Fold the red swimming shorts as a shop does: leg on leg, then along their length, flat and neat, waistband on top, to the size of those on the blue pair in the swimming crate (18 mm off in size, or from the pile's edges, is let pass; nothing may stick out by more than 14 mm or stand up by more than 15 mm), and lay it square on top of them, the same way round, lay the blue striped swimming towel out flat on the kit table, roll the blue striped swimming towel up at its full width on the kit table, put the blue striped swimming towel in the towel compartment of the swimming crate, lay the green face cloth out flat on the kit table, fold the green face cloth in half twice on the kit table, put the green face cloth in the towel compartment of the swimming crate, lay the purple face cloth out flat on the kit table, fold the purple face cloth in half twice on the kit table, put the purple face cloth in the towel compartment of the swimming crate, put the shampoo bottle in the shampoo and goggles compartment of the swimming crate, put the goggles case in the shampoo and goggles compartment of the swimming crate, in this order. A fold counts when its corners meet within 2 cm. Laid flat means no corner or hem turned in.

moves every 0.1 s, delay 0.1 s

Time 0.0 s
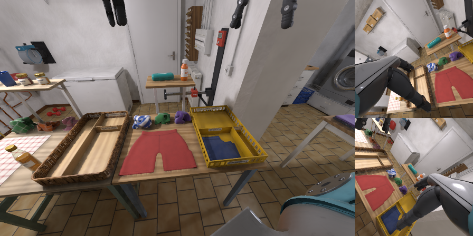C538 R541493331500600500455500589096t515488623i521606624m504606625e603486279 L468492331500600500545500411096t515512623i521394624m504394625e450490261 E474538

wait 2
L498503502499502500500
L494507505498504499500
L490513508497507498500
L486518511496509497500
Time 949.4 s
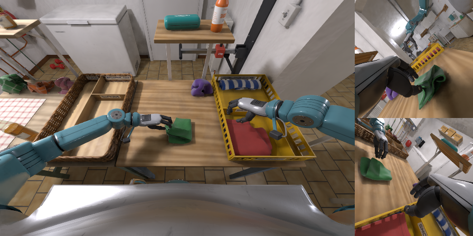C557 R561602323487598516437480575035t515522624i521572625m504572625e632546248 L485625320556582512419557484022t515472624i521435626m504435625e390578266 E500557

L495504475500486499500e484498474
L497505474500486498500t500502500i500498500m500498500e488501473
L498505477501486498500
L499506482501486499500t500501500
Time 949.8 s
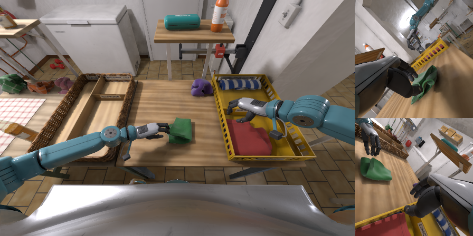C557 R561602323487598516437480575035t515522624i521572625m504572625e632546248 L483626311554581523425558468026t515473624i521433626m504433625e383577256 E500557

L503509487501490499500
L507513491501494498500
L511513494501495498500
L513511496501495498500
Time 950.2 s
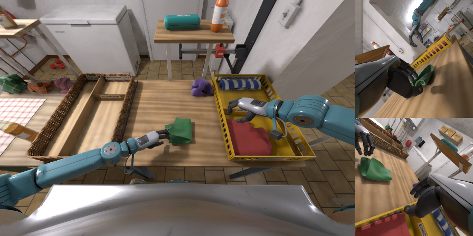C557 R561602323487598516437480575035t515522624i521572625m504572625e632546248 L484630305551580532432560458027t515474624i521432626m504432625e384582246 E500557

L513507500
L512503503
L511501507
L511500508
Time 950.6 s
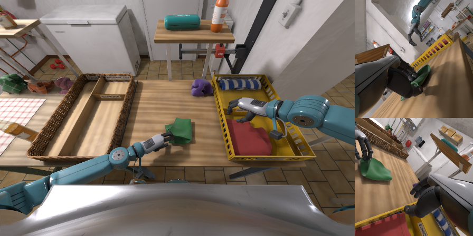C557 R561602323487598516437480575035t515522624i521572625m504572625e632546248 L489633305551578535435562456027t515474624i521432626m504432625e389587244 E500557

L509500507
L506500505
hold
hold
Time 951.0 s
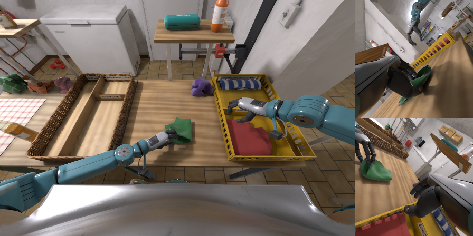C557 R561602323487598516437480575035t515522624i521572625m504572625e632546248 L493633308551578535435562456027t515474624i521432626m504432625e391588250 E500557

L500500500
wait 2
Lt500498500i500502500m500502500
L500501500499500501500t501493499i500505499m500503499
L499501501t501486496i500510497m500505498
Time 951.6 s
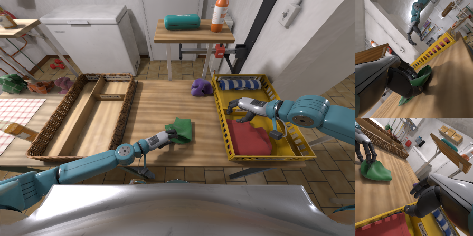C557 R561602323487598516437480575035t515522624i521572625m504572625e632546248 L493633308551579535435562455025t515473624i521433626m504433625e392587250 E500557

L499501501499500502500t501482495i500512497m500506498
L499501500
hold
L500500500500500501500t500492497i499505498m500504499
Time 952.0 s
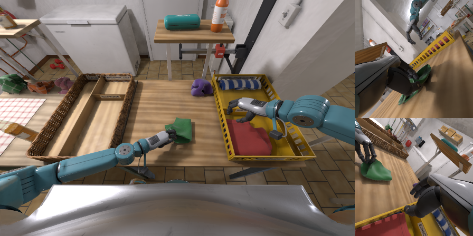C557 R561602323487598516437480575035t515522624i521572625m504572625e632546248 L492633308549580534434560455005t516460621i521442623m504438624e391585254 E500557

Li499506498
Lt500491497m500505499
Li500506498
Li500507498
Lt501490497m501504499
hold
L500499500499500500500i500508498m500505499
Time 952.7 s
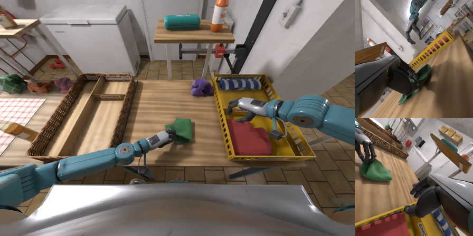C557 R561602323487598516437480575035t515522624i521572625m504572625e632546248 L492633308549581534433559455004t516460622i521443624m504440624e390585255 E500557

L502494501498501501500t500489496
L502489503498503504500
L500484504497503506500t500488496i499508497m501505498
L499479504496503506500
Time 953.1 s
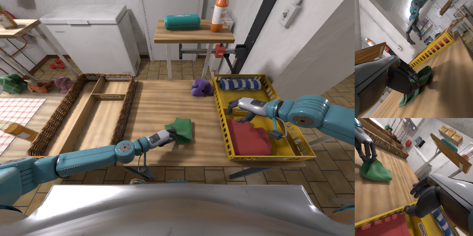C557 R561602323487598516437480575035t515522624i521572625m504572625e632546248 L493631309547582531431557455003t517461623i521444624m504441625e389581261 E500557

L501474504496503505500t500487495i499509497
L501472505497504506500m500505498
L501473506497505507500e502455537
L501475506497506507500e509444542
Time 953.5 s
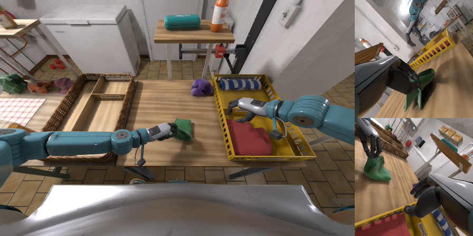C557 R561602323487598516437480575035t515522624i521572625m504572625e632546248 L493621310542587525425549455003t516461623i521444624m504441624e387566276 E500557

L502475506498507508500m500505498e517433544
L501472507498507509500e525423540
R500500500 L501470508498507509500e529419531
L500467509498508510500t501486495e534416520
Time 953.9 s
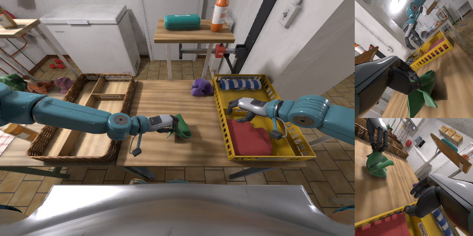C557 R561602323487598516437480575035t515522624i521572625m504572625e632546248 L493610312534592519416538461003t516461623i521444624m504442624e393540293 E500557

L501465509498509511500e537417509
L500463508499509510500m500505499e534426498
L499462505500509509500
L497461504502509508500i500509496
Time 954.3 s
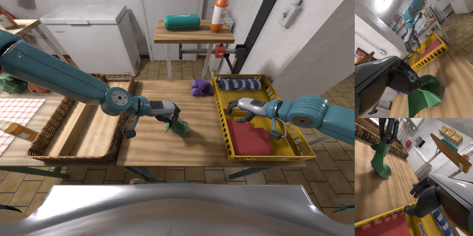C557 R561603323487598516437480575035t515522624i521572625m504572625e632546248 L492596316522597513408525471003t517461623i521444624m504442624e407507298 E500557

L496461503502509507500t500485494m501505498
L496463503502509506500
L496466503502509506500i499509497e496479483
L496473503502509506500e494489488
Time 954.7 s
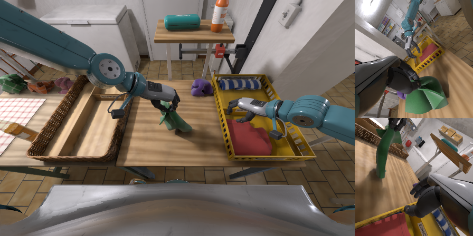C557 R561602323487598516437480575035t515522624i521572625m504572625e632546248 L491580317514598513403516484002t518461623i521444624m504443625e410490290 E500557

L497482502502508507500e495496494
L499490501501506505500e498500498
Le499500500
hold
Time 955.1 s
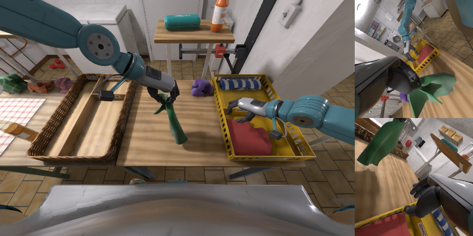C557 R561602323487598516437480575035t515522624i521572625m504572625e632546248 L489572318507599515400507496002t517461623i520445624m504443624e408487286 E500557

hold
hold
hold
hold
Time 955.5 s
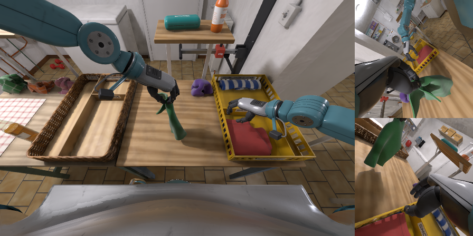C557 R561603323487598516437480575035t515522624i521572625m504572625e632546248 L489572318507599515400507496002t517461623i520445624m504443624e408487286 E500557

hold
hold
hold
hold
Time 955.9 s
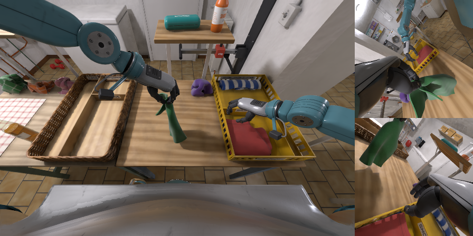C557 R561603323487598516437480575035t515522624i521572625m504572625e632546248 L489572318507599515400507496002t517461623i520445624m504443624e408487286 E500557

hold
hold
hold
hold
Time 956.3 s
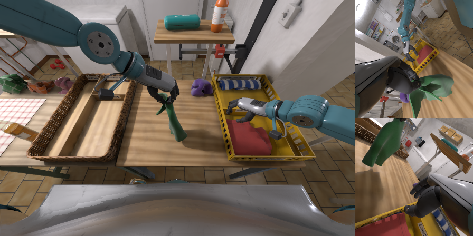C557 R561603323487598516437480575035t515522624i521572625m504572625e632546248 L489572318507599515400507496002t517461623i520445624m504443624e408487286 E500557

hold
hold
hold
hold
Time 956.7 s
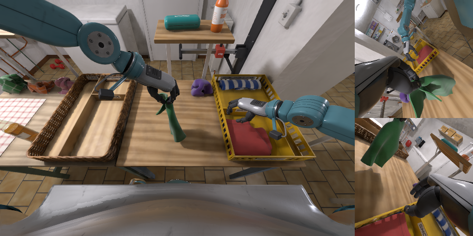C557 R561603323487598516437480575035t515522624i521572625m504572625e632546248 L489572318507599515400507496002t517461623i520445624m504443624e408487286 E500557

hold
hold
hold
hold
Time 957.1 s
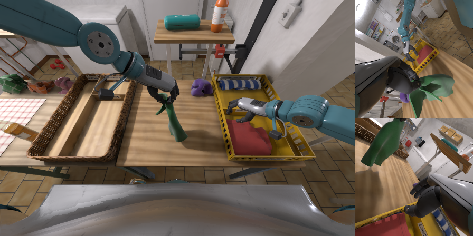C557 R561603323487598516437480575035t515522624i521572625m504572625e632546248 L489572318507599515400507496002t517461623i520445624m504443624e408487286 E500557

hold
hold
hold
hold
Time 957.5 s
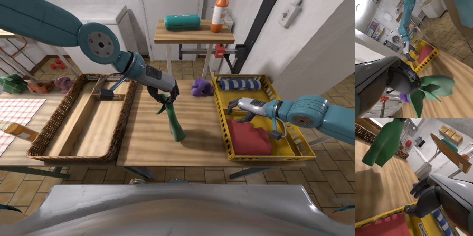C557 R561603323487598516437480575035t515522624i521572625m504572625e632546248 L489572318507599515400507496002t517461623i520445624m504443624e408487286 E500557

hold
hold
hold
hold
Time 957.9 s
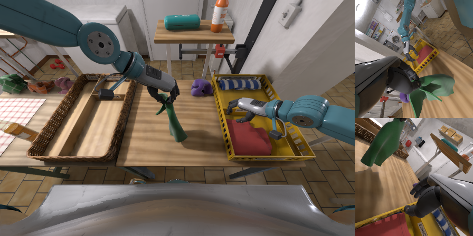C557 R561603323487598516437480575035t515522624i521572625m504572625e632546248 L489572318507599515400507496002t517461623i520445624m504443624e408487286 E500557

hold
hold
hold
hold
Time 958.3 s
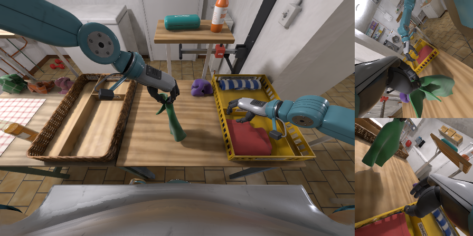C557 R561603323487598516437480575035t515522624i521572625m504572625e632546248 L489572318507599515400507496002t517461623i520445624m504443624e408487286 E500557

hold
hold
hold
hold
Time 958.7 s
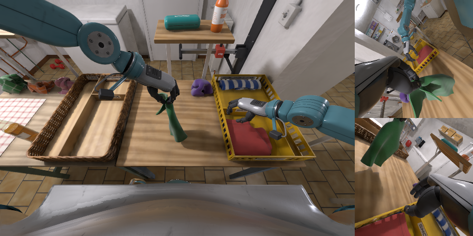C557 R561603323487598516437480575035t515522624i521572625m504572625e632546248 L489572318507599515400507496002t517461623i520445624m504443624e408487286 E500557

hold
hold
hold
hold
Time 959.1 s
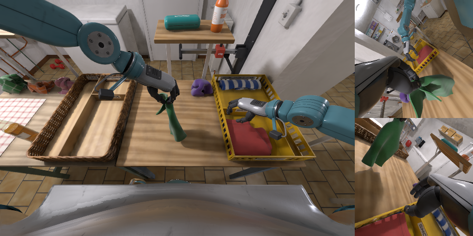C557 R561603323487598516437480575035t515522624i521572625m504572625e632546248 L489572318507599515400507496002t517461623i520445624m504443624e408487286 E500557

hold
hold
hold
hold
